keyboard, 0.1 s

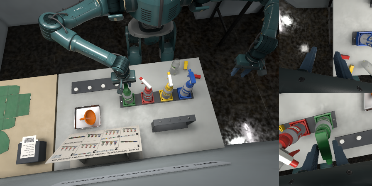R -86 798 335, 0 100 0, -99 0 -12, 32. L 498 768 380, -2 99 -14, -99 0 13, 40. Base. Camera 1021, -1 94 34, 100 1 0

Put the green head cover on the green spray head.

R> z4
